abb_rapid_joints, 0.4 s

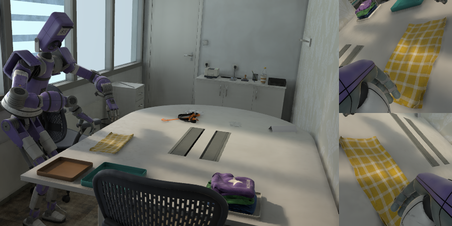R joints 78 58 -76 119 47 -54 32, 445 -143 103, -5 -4 -100, 82 57 -6, 35, tips 15 22 125, 21 72 125, 4 72 126, -13 72 122. L joints 61 63 -56 117 55 -54 16, 445 200 104, -6 4 -100, -82 57 7, 34, tips 15 -22 124, 21 -72 125, 4 -72 125, -13 -72 122. Torso joints 437. Base. Camera 1464 -1907 782, -26 93 -26, 96 29 6
T_ROB_R: MoveAbsJ [77.8,57.8,-76.5,118.7,47.2,-53.6,31.7], vmax, fine, tool0;
T_ROB_R: g_MoveTo 34.7;
T_ROB_R: Set_thumb [14.9,22.1,124.5];
T_ROB_R: Set_index [21.0,71.8,125.4];
T_ROB_R: Set_middle [4.0,71.7,125.5];
T_ROB_R: Set_ring [-12.7,72.4,121.9];
T_ROB_L: MoveAbsJ [61.2,63.1,-55.9,117.0,54.9,-53.8,15.7], vmax, fine, tool0;
T_ROB_L: g_MoveTo 34.3;
T_ROB_L: Set_thumb [15.2,-22.4,124.1];
T_ROB_L: Set_index [21.1,-71.6,125.2];
T_ROB_L: Set_middle [4.1,-71.8,125.1];
T_ROB_L: Set_ring [-12.7,-71.9,121.9];
Set_torso [437.0];
Set_base [0.0,0.0,0.0];

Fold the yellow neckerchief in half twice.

T_ROB_R: MoveAbsJ [77.7,57.9,-76.5,119.1,46.9,-53.7,31.9], vmax, fine, tool0;
T_ROB_R: g_MoveTo 34.6;
T_ROB_R: Set_thumb [15.1,22.2,124.8];
T_ROB_R: Set_index [21.0,72.0,125.9];
T_ROB_R: Set_middle [4.0,71.9,125.6];
T_ROB_R: Set_ring [-12.7,72.4,121.8];
T_ROB_L: MoveAbsJ [61.0,63.3,-55.9,117.4,54.7,-53.7,16.0], vmax, fine, tool0;
T_ROB_L: g_MoveTo 34.5;
T_ROB_L: Set_thumb [15.0,-21.4,124.4];
T_ROB_L: Set_index [21.1,-72.1,125.3];
T_ROB_L: Set_middle [4.1,-71.3,125.1];
T_ROB_L: Set_ring [-12.7,-72.7,121.8];
Set_base [77.2,10.2,-0.1];
